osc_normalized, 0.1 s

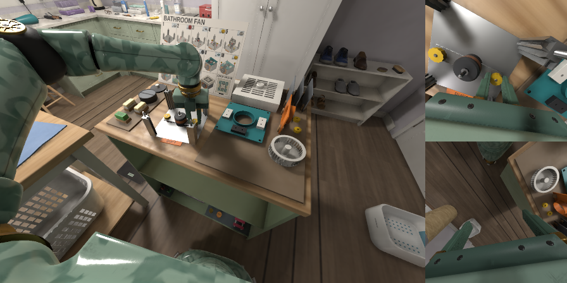R 418 -359 1114, 0 0 -100, 50 87 0, 110. L 559 184 895, 0 0 -100, 20 -98 0, 24. Base. Head 14 51. Camera 186 19 1262, 61 16 -78, 25 -97 0

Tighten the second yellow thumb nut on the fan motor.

[0.000, 0.000, 0.000, 0.000, 0.000, 0.000, -1.00, 0.000, 0.000, 0.000, 0.000, 0.000, -0.128, 0.99, 0.000, 0.000, 0.000, 0.000, 0.000]
